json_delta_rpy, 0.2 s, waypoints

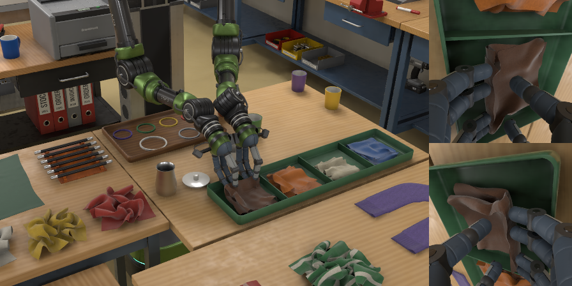R 699 -133 54, 46 10 -88, -89 5 -46, 18, tips 0 -18 146, 12 17 147, -12 17 146. L 697 -61 53, 46 -8 -88, 89 0 46, 19, tips 0 19 145, 12 -17 147, -12 -17 147. Base. Camera 1868 -915 1003, -74 45 -50, 52 86 1

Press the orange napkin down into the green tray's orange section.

{"right": {"position": {"x": -2.8, "y": 0.0, "z": 0.2}, "rotation": {"roll": 0.2, "pitch": 0.4, "yaw": 0.0}, "grip": 0.15, "thumb": {"thumb_x": 0.0, "thumb_y": 0.1, "thumb_z": 0.0}, "middle": {"middle_x": 0.0, "middle_y": 0.0, "middle_z": -0.1}}, "left": {"position": {"x": -1.9, "y": 0.3, "z": 0.8}, "rotation": {"roll": -0.1, "pitch": 0.3, "yaw": 0.0}, "thumb": {"thumb_x": 0.0, "thumb_y": -0.1, "thumb_z": 0.0}, "index": {"index_x": 0.0, "index_y": 0.1, "index_z": 0.0}, "middle": {"middle_x": 0.0, "middle_y": -1.0, "middle_z": -1.0}}, "base": {"forward": 0.0, "left": 0.4, "turn_left": 0.0}}
